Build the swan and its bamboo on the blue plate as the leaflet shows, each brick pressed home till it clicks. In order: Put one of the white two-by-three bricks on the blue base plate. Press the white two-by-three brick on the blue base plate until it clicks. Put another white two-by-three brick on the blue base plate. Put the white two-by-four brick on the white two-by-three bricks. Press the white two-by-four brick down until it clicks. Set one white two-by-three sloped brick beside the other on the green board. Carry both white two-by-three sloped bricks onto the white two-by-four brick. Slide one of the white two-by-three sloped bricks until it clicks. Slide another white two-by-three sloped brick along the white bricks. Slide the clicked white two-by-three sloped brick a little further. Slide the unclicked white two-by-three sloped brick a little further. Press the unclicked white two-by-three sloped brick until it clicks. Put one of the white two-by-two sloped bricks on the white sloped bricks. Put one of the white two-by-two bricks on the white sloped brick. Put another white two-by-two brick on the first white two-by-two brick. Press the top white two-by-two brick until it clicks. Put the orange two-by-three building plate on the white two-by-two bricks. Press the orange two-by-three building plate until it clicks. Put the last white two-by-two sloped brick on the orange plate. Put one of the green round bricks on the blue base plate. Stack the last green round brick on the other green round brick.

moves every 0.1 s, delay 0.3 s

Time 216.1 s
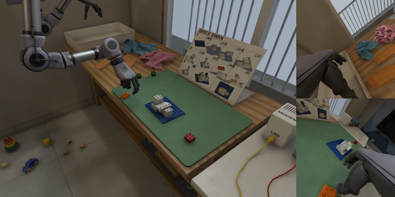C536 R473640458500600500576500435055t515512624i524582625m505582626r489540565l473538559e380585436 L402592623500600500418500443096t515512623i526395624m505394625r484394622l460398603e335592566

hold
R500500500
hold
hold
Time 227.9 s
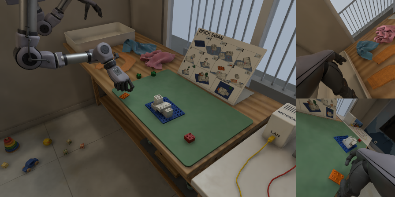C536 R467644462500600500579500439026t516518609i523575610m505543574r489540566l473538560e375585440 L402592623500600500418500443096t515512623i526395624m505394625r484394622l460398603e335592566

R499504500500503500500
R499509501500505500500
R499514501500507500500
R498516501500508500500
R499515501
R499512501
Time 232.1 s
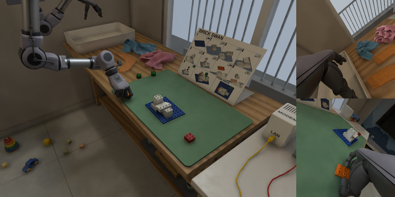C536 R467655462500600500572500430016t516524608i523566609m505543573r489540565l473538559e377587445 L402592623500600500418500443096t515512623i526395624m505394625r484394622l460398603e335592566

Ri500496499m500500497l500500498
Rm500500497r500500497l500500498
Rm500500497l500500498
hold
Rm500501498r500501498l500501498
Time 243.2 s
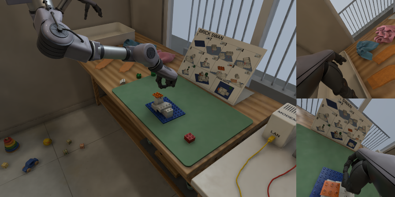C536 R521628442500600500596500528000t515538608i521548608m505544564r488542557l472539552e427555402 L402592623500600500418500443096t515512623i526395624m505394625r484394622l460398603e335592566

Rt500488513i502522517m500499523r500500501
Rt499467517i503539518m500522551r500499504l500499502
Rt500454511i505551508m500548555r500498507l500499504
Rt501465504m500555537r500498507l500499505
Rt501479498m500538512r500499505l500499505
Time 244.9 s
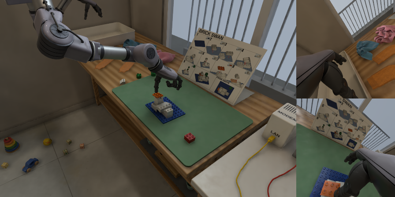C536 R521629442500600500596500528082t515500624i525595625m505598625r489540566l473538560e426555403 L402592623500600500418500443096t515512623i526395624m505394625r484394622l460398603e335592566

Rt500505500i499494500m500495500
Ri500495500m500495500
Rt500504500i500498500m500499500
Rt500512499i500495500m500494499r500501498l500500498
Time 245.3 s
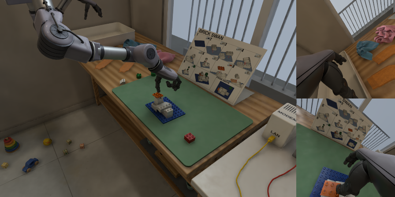C536 R521629442500600500596500528061t515510624i524585625m505585625r489540566l473538560e426555403 L402592623500600500418500443096t515512623i526395624m505394625r484394622l460398603e335592566

Rt500501500i500499500m500498500r500500501l500499500
Rt500498500r500500501l500500501
Rl500500501
hold
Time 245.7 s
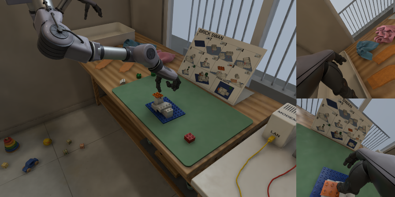C536 R521629442500600500596500528048t515518624i524581625m505581625r489540565l473538559e426555403 L402592623500600500418500443096t515512623i526395624m505394625r484394622l460398603e335592566

hold
R500501500t500499500
R499503500
R499505499
R499505499
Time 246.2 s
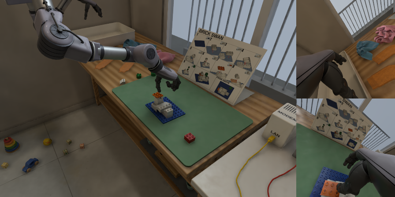C536 R521629442500600500596500528054t515512624i524581625m505582625r489540566l473538560e426556403 L402592623500600500418500443096t515512623i526395624m505394625r484394622l460398603e335592566

R500504499
R500503499
R500503500
R500503500
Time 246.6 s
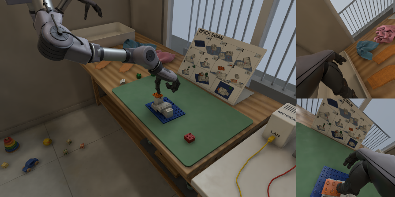C536 R520631442500600500596500528055t515512624i524581625m505582625r489540566l473538560e426557404 L402592623500600500418500443096t515512623i526395624m505394625r484394622l460398603e335592566

R500503500
R500503500
R499504500
R499504500
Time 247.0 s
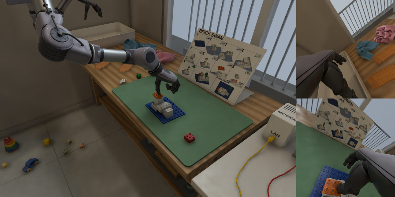C536 R520632442500600500596500528055t515512624i524581625m505582625r489540566l473538560e425558405 L402592623500600500418500443096t515512623i526395624m505394625r484394622l460398603e335592566

R499500500
Rt501501501
hold
hold
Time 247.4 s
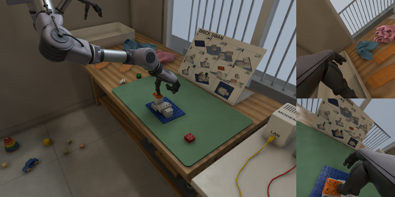C536 R520632442500600500596501528055t515511624i524581625m505582625r489540566l473538560e425559405 L402592623500600500418500443096t515512623i526395624m505394625r484394622l460398603e335592566

hold
Rt500501499
hold
R500501501
R501501501
R501502501
hold
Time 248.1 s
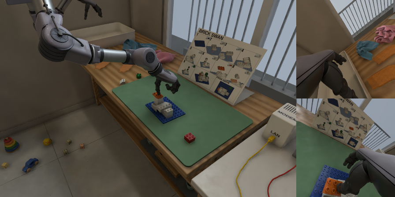C536 R520632442500600500596500528054t515512624i524581625m505582625r489540566l473538560e425559405 L402592623500600500418500443096t515512623i526395624m505394625r484394622l460398603e335592566

R500503500
R500504500
R499504500
R499504500t500500501
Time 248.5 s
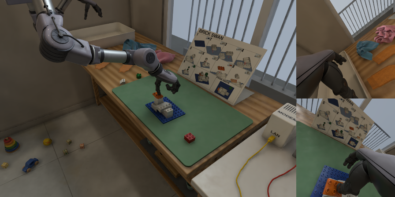C536 R521633442500600500596500528054t515512624i524581625m505582625r489540566l473538560e425560406 L402592623500600500418500443096t515512623i526395624m505394625r484394622l460398603e335592566

R499505500
R498506500
R498507500
R498508499
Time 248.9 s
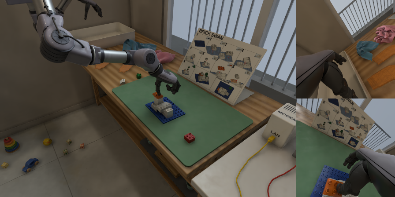C536 R521633442500600500596500528055t515511624i524581625m505582625r489540566l473538560e425561406 L402592623500600500418500443096t515512623i526395624m505394625r484394622l460398603e335592566

R497509499
Rt499502500
R496511499
R496512499
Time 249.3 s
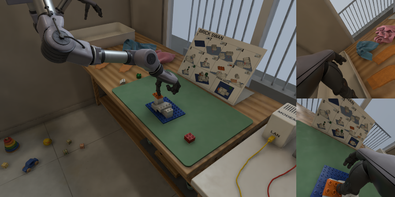C536 R521634442499600500596501528056t515510624i524581625m505582625r489540566l473538560e425561407 L403592623500600500418500443096t515512623i526395624m505394625r484394622l460398603e335592566

R496513499t499503501
R495514499t499504501
R494515498
R494516498t500506500
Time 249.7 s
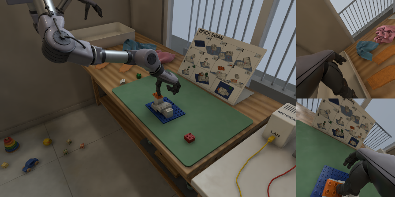C536 R521634442499600499596502528057t515509624i524581625m505582625r489540566l473538560e425561408 L403592623500600500418500443096t515512623i526395624m505394625r484394622l460398603e335592566

R497501501500500500500
R497501501t500507500
Rt500504501
hold
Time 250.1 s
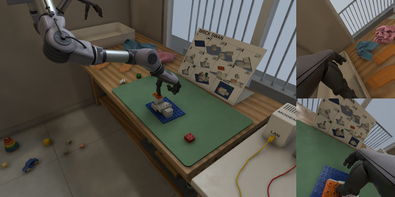C536 R521634442497600499596503528057t515510624i524581625m505582625r489540566l473538560e426561408 L403592623500600500418500443096t515512623i526395624m505394625r484394622l460398603e335592566

hold
Rt501504500
R500500500
R500497500
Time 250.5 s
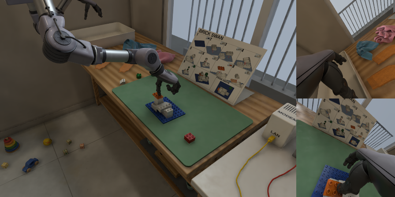C536 R521634443497600499596503528054t514512625i524581625m505582625r489540566l473538560e426561408 L402592623500600500418500443096t515512623i526395624m505394625r484394622l460398603e335592566

R500493501
R500489500t501502499
R500488499t500498499
R501488500t500496500
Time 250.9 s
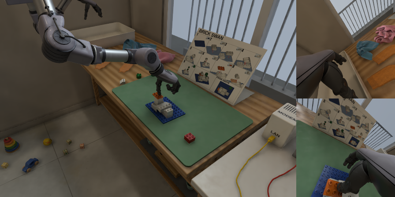C536 R521632443498600499596502528051t515515625i524581625m505582625r489540566l473538560e426560406 L402592623500600500418500443096t515512623i526395624m505394625r484394622l460398603e335592566

R500491501
R500495500
hold
R500500500
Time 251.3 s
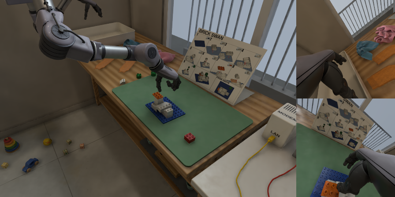C536 R521628443498600499596502528054t515512625i524581625m505582625r489540566l473538560e427555403 L402592623500600500418500443096t515512623i526395624m505394625r484394622l460398603e335592566

hold
B500503500
B500515500
B500531500
B500545500
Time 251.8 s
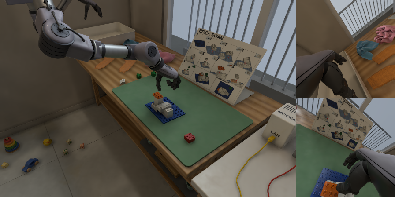C536 R521627443498600499596502528055t515512625i524581625m505582625r489540566l473538560e427555403 L402592623500600500418500443096t515512623i526395624m505394625r484394622l460398603e335592567

B500551500
B500551500
B500542500
B500527500
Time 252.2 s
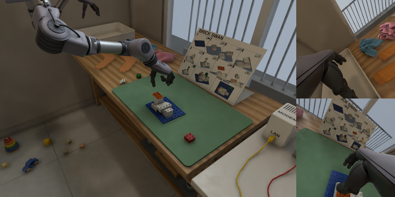C536 R511627457498600500596502528055t515512625i524581625m505582625r489540566l473538560e418555417 L393592637500600500418500443096t515512623i526395624m505394625r484394622l460398603e326592580

B500511500
hold
hold
hold
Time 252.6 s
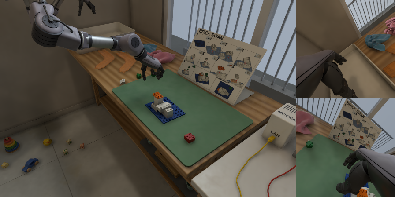C536 R503628468498600499596502528055t515512625i524581625m505582625r489540566l473538560e410555427 L385592649500600500418500443096t515512623i526395624m505394625r484394622l460398603e318592591

hold
hold
hold
hold
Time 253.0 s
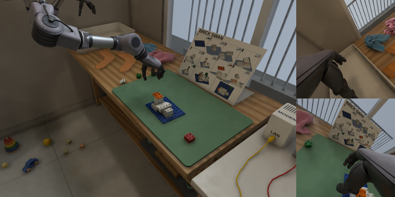C536 R504627467498600499596502528055t515512625i524581625m505582625r489540566l473538560e411555427 L386592647500600500418500443096t515512623i526395624m505394625r484394622l460398603e319592590

hold
R497500502500503500500t500504500i500496500m500496500
R494500504500506500500t500505500i500495500m500495500
R489501507500510500500m500495500
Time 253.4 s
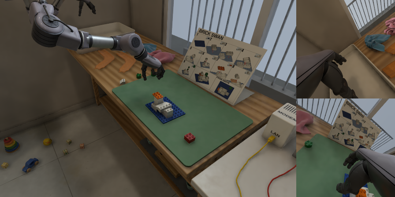C536 R504627467498600499596502528055t515512625i524581625m505582625r489540566l473538560e411555427 L386592647500600500418500443096t515512623i526395624m505394625r484394622l460398603e319592590

R487502509500513500500t500501500i500499500m500499500
R485503511500516500500t500508499i500497500m500497500r500500499l500500499
R484503512500518499500t500501500i500499500m500499500l500500499
R483503513500518499500t500504499i500498500m500498500
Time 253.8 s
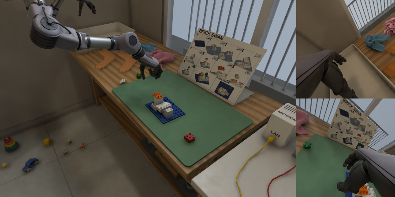C536 R500628470498600500599502515046t515516625i523577625m505577625r489540566l473538560e407558428 L386592647500600500418500443096t515512623i526395624m505394625r484394622l460398603e319592590

R483504513500518500500t500498500m500500501l500500501
R484505513500518500500m500500501r500500501l500500501
R484505513500518500500m500501500
R483505513499518500500m500500499
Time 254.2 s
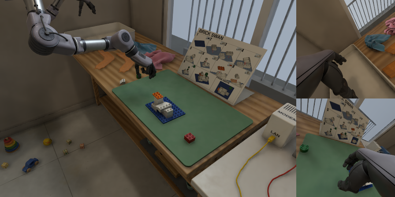C536 R493629475499600500599501488040t515520624i523575625m505575625r489540566l473538559e400568435 L385592647500600500418500443096t515512623i526395624m505394625r484394622l460398603e319592590

R484505513499518500500
R484506513500518500500
R485506513500518500500
R485506513499518500500
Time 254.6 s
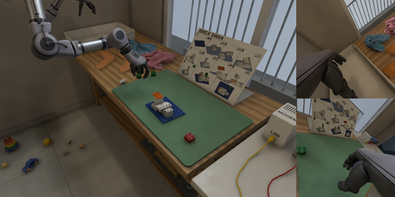C536 R486631481499600500592501461042t515518624i523575625m505575625r489540566l473538560e392579448 L386592647500600500418500443096t515512623i526395624m505394625r484394622l460398603e319592590

R485506513500518500500
R484507513500518500500
R485508513499517500500
R485509514500518500500
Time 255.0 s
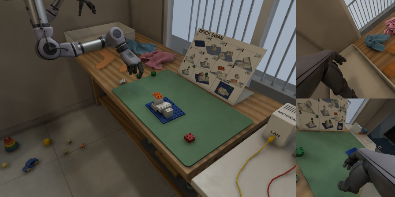C536 R480633486500600501578500438042t515518624i523575625m505575625r489540566l473538560e387587463 L386592648500600500418500443096t515512623i526395624m505394625r484394622l460398603e319592590

R485509514500518500500
R485510513500518501500
R485511514500518501500
R486511514499518500500
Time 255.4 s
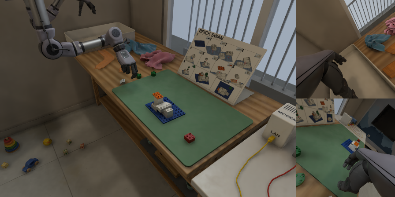C536 R473637492501600501559500420042t515518624i523575625m505575625r489540566l473538560e384591476 L386592648500600500418500443096t515512623i526395624m505394625r484394622l460398603e319592590

R485512514499518500500
R487511513500516500500
R488511511500515500500
R491509509500512501500
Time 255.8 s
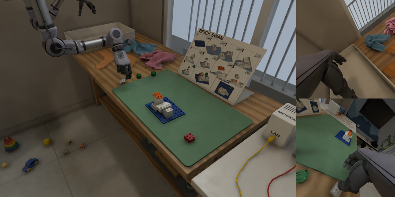C536 R467642498500600500536500407042t515518624i523575625m505575625r489540566l473538560e383592488 L386592648500600500418500443096t515512623i526395624m505394625r484394622l460398603e319592590

R493506506500508501500
R497502503
R499501501500501500500
hold
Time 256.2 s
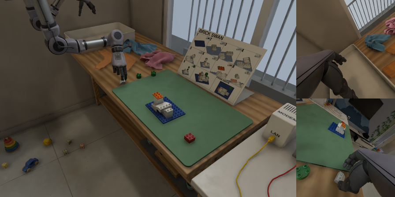C536 R463645502500600500518500402042t515518624i523575625m505575625r489540566l473538560e383592494 L386592648500600500418500443096t515512623i526395624m505394625r484394622l460398603e319592590

hold
hold
R499503499
R498507498
R497510498
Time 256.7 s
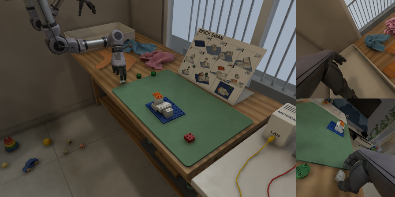C536 R463646502500600500517500402042t515518624i523575625m505575625r489540566l473538560e384592494 L386592647500600500418500443096t515512623i526395624m505394625r484394622l460398603e319592590

R498511499
R499510500
R500508500
hold
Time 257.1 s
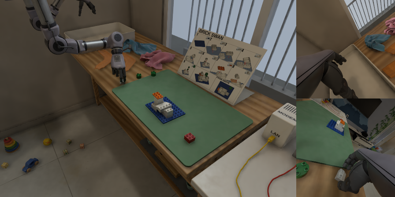C536 R462649502500600500517500402042t515518624i523575625m505575625r489540566l473538560e383592494 L386592647500600500418500443096t515512623i526395624m505394625r484394622l460398603e319592590

hold
Ri500501500
hold
Rt500502500i500499500m500499500
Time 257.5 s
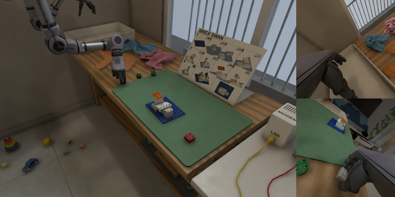C536 R462651502500600500517500402041t515519624i523574625m505575625r489540566l473538560e383592494 L386592647500600500418500443096t515512623i526395624m505394625r484394622l460398603e319592590

Rt500501500i500500501m500500501
Rt500508499i500496500m500497500r500500499l500500499
Rt501518497i499491499m500492498r500500497l500500497
Rt502527493i499486497m500486496
Rt500496501i500501500m500500501r500500501l500500501
Rt500492501
R500501500t500490501i500502500m500504501
R500502501i500501500
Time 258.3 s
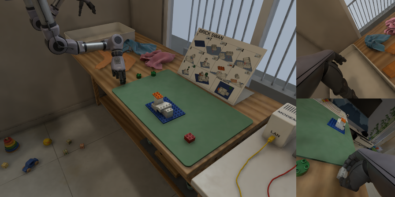C536 R462651502500600500517500402025t515529623i523571625m505569624r489540564l473538557e383592494 L386592647500600500418500443096t515512623i526395624m505394625r484394622l460398603e319592590

R501503501500499501500t500499500
R501503501m500499500
R501503501t500502500m500499500
hold
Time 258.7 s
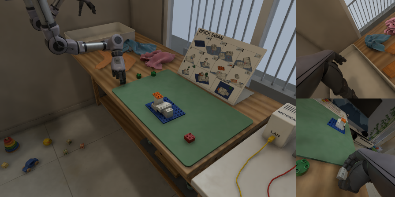C536 R462652502500600500518500402038t515520624i523572625m505572625r489540566l473538560e383592494 L386592647500600500418500443096t515512623i526395624m505394625r484394622l460398603e319592590

R500502500
hold
hold
R499501501t500503500i500498500m500497500
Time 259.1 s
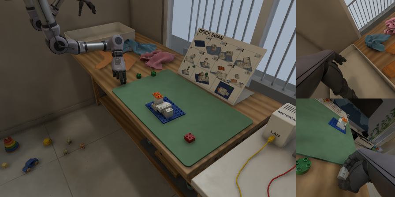C536 R462653502499600500518500402035t515521624i523571625m505572625r489540566l473538560e384592495 L386592648500600500418500443096t515512623i526395624m505394625r484394622l460398603e319592590

R499501502t500504500i500497500m500495500
Rt500504500i500496500
Rt500504500i500496500m500495500
Rt500501500i500501500m500499500
Rt500509498i500497499m500496498r500500498l500500499
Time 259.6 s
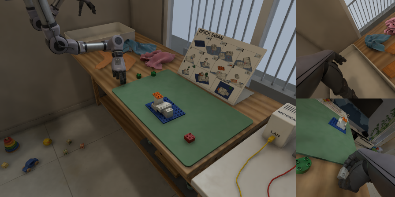C536 R462653503499600500518500402030t515524624i522569625m505569625r489540566l473538560e384592495 L386592647500600500418500443096t515512623i526395624m505394625r484394622l460398603e319592590

Rt501518495i499493498m500493497r500500497l500500497
Rt502523493i499490497m500490496
Rr500500497
Ri499489498m500488496r500500497l500500498
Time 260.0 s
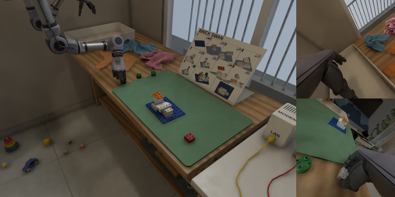C536 R462653503499600500518500402027t515525624i522568625m505567625r489540565l473538558e384592495 L386592648500600500418500443096t515512623i526395624m505394625r484394622l460398603e319592590

R500499500l500500498
R500492500r500500497l500500498
R500485500i499489497m500489496l500500498
R500482500500495500500
R501483499500490500500r500501497l500501498
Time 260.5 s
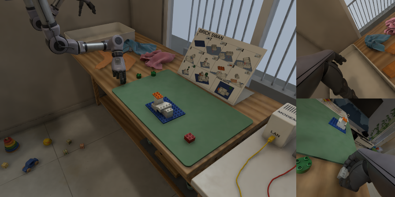C536 R462652503499600500518500402026t515526624i522568625m505567625r489540561l473538555e383592495 L386592648500600500418500443096t515512623i526395624m505394625r484394622l460398603e319592590

R503484496500485500500
R506486493500483500500
R508487491500482500500i499490497r500501499l500501499
R509489489500481499500
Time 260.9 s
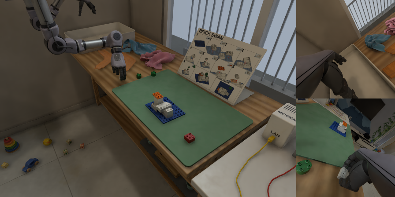C536 R462645502499600500528500404026t515526624i522567625m505567625r488541558l473538553e380592492 L385592648500600500418500443096t515512623i526395624m505394625r484394622l460398603e319592591

R511491486501481499500
R511492485501481500500r500501499l500501499
R513492485500481500500
R513493485500481499500
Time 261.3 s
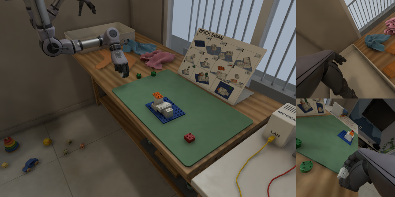C536 R466640498500600500553500415026t515526624i522567625m505567625r488542556l472539552e378592483 L386592648500600500418500443096t515512623i526395624m505394625r484394622l460398603e319592591

R512494485500482499500
R511495485500482500500
R512494486500481500500
R512494486501481499500
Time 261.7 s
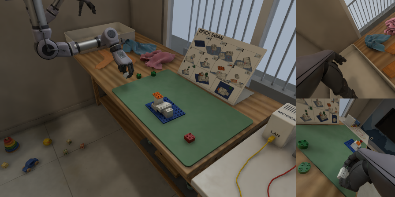C536 R471637492500600500575500434026t515526624i522567625m505567625r488543555l472540551e379589469 L386592648500600500418500443096t515512623i526395624m505394625r484394622l460398603e319592591

R511495487501482500500
R511494487500482500500
R512494487500481499500
R512495486501481499500
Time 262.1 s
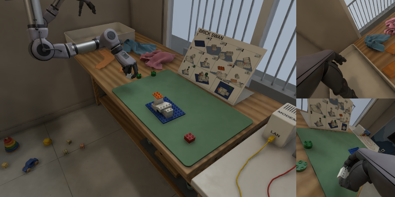C536 R476634486500600500590500457026t515526624i522567625m505567625r488543555l472540551e383583453 L386592648500600500418500443096t515512623i526395624m505394625r484394622l460398603e319592591

R512495485501482500500
R512495486500482500500
R512496486500481500500
R512496485500481500500
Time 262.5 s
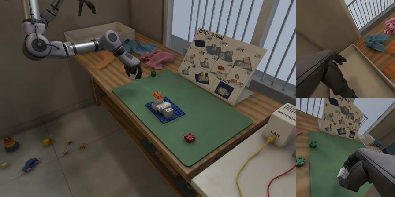C536 R481632480500600500599500484026t515526624i522567625m505567625r488543555l472540551e389572436 L386592647500600500418500443096t515512623i526395624m505394625r484394622l460398603e319592591

R513496484500482499500
R514496484501482499500
R513498485501482500500
R513498485500481500500
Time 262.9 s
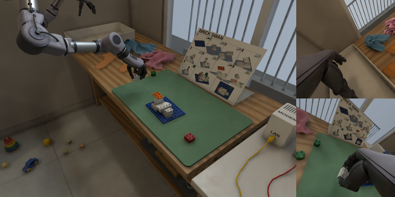C536 R486630473500600500599500512026t515526624i522567625m505567625r488543555l472540551e398556424 L385592648500600500418500443096t515512623i526395624m505394625r484394622l460398603e319592591

R513499486500483500500
R511499488500485500500
R509499490500488500500
R506499493500492500500
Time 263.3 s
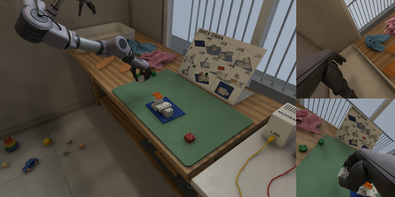C536 R492629467501600501592499539026t515526624i522567625m505567625r488543555l472540551e407544419 L386592647500600500418500443096t515512623i526395624m505394625r484394622l460398603e319592591

R504500496
R501500499500499500500
hold
hold
